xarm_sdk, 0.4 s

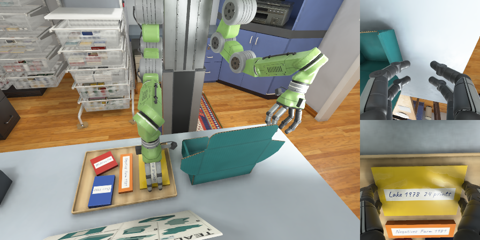R 538 -233 889, 0 0 -100, 100 3 0, 126, tips 19 -86 139, 18 85 139, -18 85 139, -18 -86 139. L 513 267 1030, 25 -20 -95, 4 98 -20, 39, tips 18 27 147, 18 -27 146, -18 -28 146, -18 27 147. Base. Camera 955 -227 1500, -74 16 -65, 17 98 5
right.set_servo_cartesian([537.8, -233.2, 889.4, 179.9, 0.2, 92.0])
right.set_gripper_position(850)
right.move_thumb(18.6, -85.8, 139.0)
right.move_index(18.4, 85.3, 139.2)
right.move_middle(-18.4, 85.1, 139.2)
right.move_ring(-18.4, -86.2, 138.8)
left.set_servo_cartesian([513.1, 266.8, 1030.0, -168.0, 14.7, -179.4])
left.set_gripper_position(260)
left.move_thumb(18.4, 27.5, 146.8)
left.move_index(18.4, -27.2, 146.5)
left.move_middle(-18.4, -27.5, 146.5)
left.move_ring(-18.4, 27.2, 146.6)
base.move(0.0, 0.0, 0.0)

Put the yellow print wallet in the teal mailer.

right.set_servo_cartesian([535.7, -233.4, 895.0, 180.1, 0.2, 92.0])
right.move_thumb(18.6, -63.9, 146.7)
right.move_index(18.4, 51.3, 149.4)
right.move_middle(-18.4, 50.8, 149.4)
right.move_ring(-18.4, -49.6, 149.7)
left.set_servo_cartesian([513.8, 266.5, 1029.9, -168.0, 14.8, -179.4])
left.set_gripper_position(265)
left.move_thumb(18.4, 27.6, 146.8)
left.move_index(18.4, -27.9, 146.4)
left.move_middle(-18.4, -27.6, 146.4)
left.move_ring(-18.4, 27.9, 146.5)
base.move(-0.1, 0.2, 0.0)
